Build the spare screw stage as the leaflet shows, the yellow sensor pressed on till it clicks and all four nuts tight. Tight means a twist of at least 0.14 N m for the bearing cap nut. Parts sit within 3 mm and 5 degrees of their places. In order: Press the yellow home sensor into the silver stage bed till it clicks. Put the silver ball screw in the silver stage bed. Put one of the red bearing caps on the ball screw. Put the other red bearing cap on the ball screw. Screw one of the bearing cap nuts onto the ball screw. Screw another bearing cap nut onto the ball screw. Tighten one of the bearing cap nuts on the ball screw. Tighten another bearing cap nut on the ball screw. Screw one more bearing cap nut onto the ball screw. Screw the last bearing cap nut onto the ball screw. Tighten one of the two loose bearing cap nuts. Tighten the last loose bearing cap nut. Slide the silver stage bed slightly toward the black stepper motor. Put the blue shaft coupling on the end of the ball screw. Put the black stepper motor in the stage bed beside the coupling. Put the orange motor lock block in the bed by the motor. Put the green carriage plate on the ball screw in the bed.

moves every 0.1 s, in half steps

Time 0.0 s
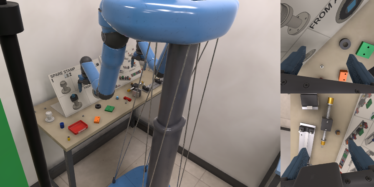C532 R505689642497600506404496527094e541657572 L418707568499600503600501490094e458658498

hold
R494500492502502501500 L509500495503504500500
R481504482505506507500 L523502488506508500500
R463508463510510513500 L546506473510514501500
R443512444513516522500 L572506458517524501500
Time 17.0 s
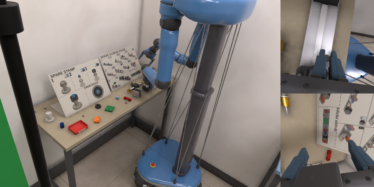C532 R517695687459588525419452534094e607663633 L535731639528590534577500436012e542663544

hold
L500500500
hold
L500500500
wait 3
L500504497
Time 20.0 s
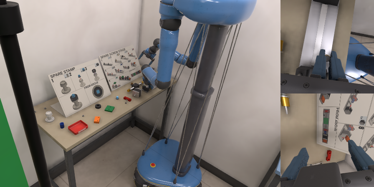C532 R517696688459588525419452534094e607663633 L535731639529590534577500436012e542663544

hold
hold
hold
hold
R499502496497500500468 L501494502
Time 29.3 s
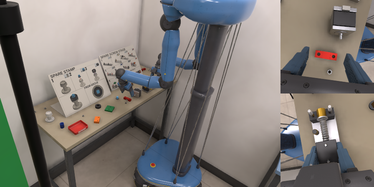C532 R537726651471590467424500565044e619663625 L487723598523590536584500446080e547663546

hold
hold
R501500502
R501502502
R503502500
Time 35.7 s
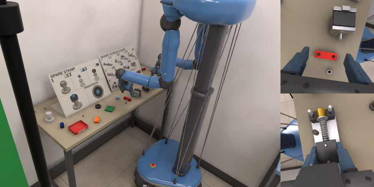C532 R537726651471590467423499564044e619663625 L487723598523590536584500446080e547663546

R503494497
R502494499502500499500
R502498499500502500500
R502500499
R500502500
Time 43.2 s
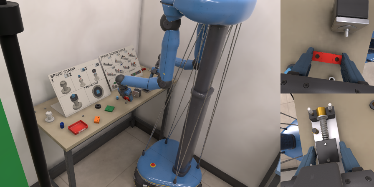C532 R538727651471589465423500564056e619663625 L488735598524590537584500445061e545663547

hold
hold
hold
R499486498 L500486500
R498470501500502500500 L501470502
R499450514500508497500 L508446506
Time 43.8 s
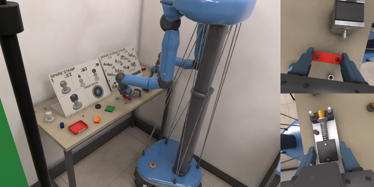C532 R537724651471589466424500565056e619663625 L488732598524590536584500445061e546663546

R494436534502518493524 L518426519
R482448572504540489500 L542422543500504500500
R473468608506560485500 L565430568500506500500
R471478624508570485500 L575442580502508499500
R470480627508572488500 L582454585502508499500
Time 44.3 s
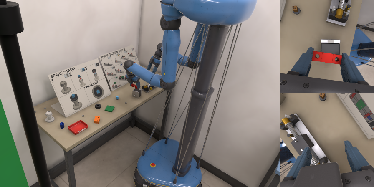C532 R532711677469594485464503593080e610663631 L503712614525590535581500441061e549663542

R469478628506572492500 L585476588502508499500
R468478626507574496500 L586496590502508499500
R469478625508574501500 L581514584502508499500
R472478625507572505500 L570524571503506497500
R472480623506570508500 L542526543503504497500
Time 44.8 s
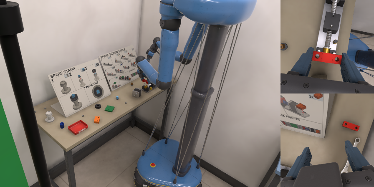C532 R524705711468594512532498595080e597662645 L524714635527590533577500436061e543663543

R471488615506566510500 L513522515
R474506600507558512500 L501512502
R481526584506548513500
R488546554505530509500
R494558524504514505500
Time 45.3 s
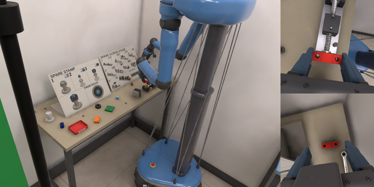C532 R519711733469590530569500573080e589658655 L524716636528590534577501436061e543663544

R498564507
R500560500
R500544497500500500500
R500528497
R499514498 L500500500
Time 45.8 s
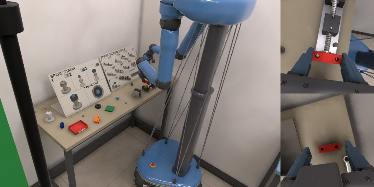C532 R519723734469590530569500572080e588657656 L524716636528590534577501436061e543663544

hold
hold
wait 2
L500502500497500500500
L500504500
L502508499
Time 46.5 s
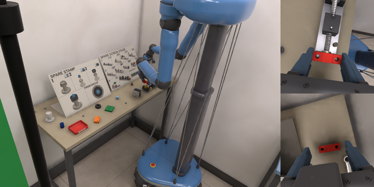C532 R518724734469590530569500572080e588657656 L524717636528590533577500436061e543663544

L500510497
L499510498
L500510500
L500510500
L500510500
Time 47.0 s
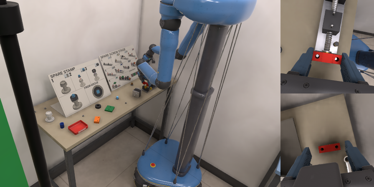C532 R518724734469590530569500572080e588657656 L524720636528590533577500436061e543663544

L500510500
L500510500
L500510500
L500508500
L502508499
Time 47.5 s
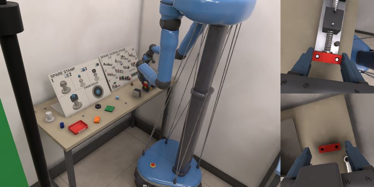C532 R518724734469590530569500572080e588657656 L524723636528590533577500436061e543663544

L502510499
L500512500
L500510500
L500508500
L502508499
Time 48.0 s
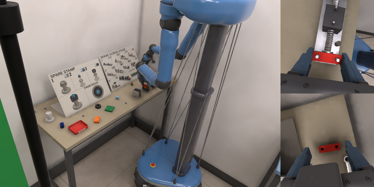C532 R518724734469590530569500572080e588657656 L524725636528590533577500436061e542663545

L500500500
hold
L500500500
hold
hold
hold
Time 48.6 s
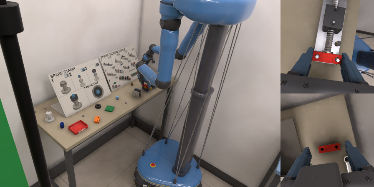C532 R518724734469590530569500572080e588657656 L524725636528590533577500436061e543663545

R500506500
R500516503
R501528504
R501536504
R501536502
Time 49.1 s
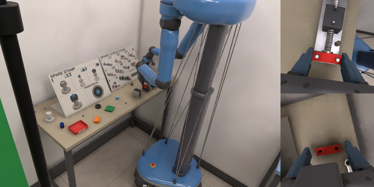C532 R518731734469590530569500572080e587656658 L524725636528590533577500436061e543663545

R500530500
R500520500
R502512499
R502506499
hold
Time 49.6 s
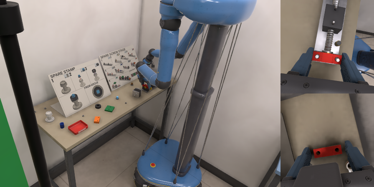C532 R519735734469590530569500572080e586656659 L524725636528590533577500436061e543663545

hold
R500500500500500500460 L502500499500500500513
R500500500500500500460
R500498500500500500460
hold
R500500497500500500460
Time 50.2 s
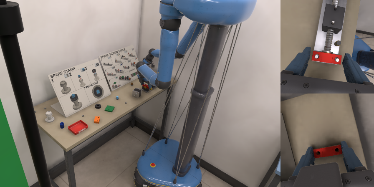C532 R518735735469590530569500572062e586656659 L524725635528590533577500436074e543663544

R500500500500500500460
R500500500500500500490
R500500500500500500490
R500500500500500500490
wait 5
R500488500 L500486500
R500472497500498500500 L496474498
R508448485499490498500 L479464481498502501500
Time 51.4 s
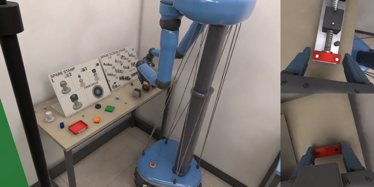C532 R518732734469590530569500572061e587656658 L524722635528590533577500436074e543663544

R519434466498476494500 L459462461498504504500
R536448431497452487500 L436472439495506507500
R550470398494430484500 L416486425494506508460
R558480383493418485500 L408492418492506509460
R560482382493416488500 L406494417492508509460
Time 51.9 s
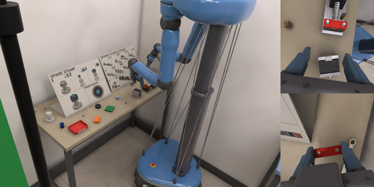C532 R529720714468594511525497597061e598662645 L506716619524593528574501432074e545663543

R558482383492414494500 L406494417492508509500
R558482383490414501500 L406494417491508511467
R560482382490414506500 L405496418491508511500
R560480382491416511500 L406498417491508511500
R556484390492422515500 L405502415491506511500
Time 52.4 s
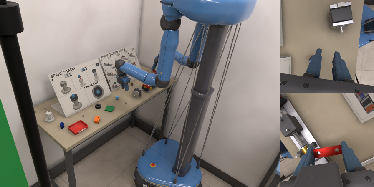C532 R544715685470594483455502589061e611663630 L482714599519596521569503427027e541663548

R550492404492432515500 L405504415492506509500
R529506442493458511500 L405508415492508509500
R509516479 L406512417491508511500
R502514499 L405514418489508509500
L405516418489508509500
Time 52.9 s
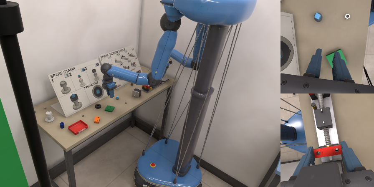C532 R552716668472590466423500564061e615663623 L454717574511599513563503422027e526662551

R500500500 L405518418491508508500
L406520417492508509500
L408520415491508511500
L408520415489508509500
L409518420491508508500
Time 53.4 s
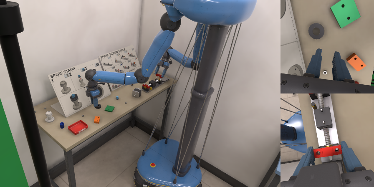C532 R552716668472590467424500564061e616663623 L429723551505600505557501418027e506657549

L414516426491506508500
L435512445492504506500
L459508464495504504500
L480502483498502504500
hold
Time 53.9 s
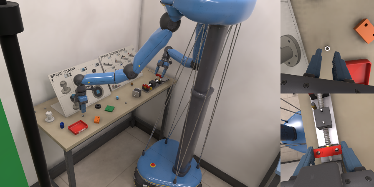C532 R552716668472590466424500564061e616663623 L414726539501600500553500416027e491649545

hold
hold
hold
R500500500500498500500 L500502500
hold
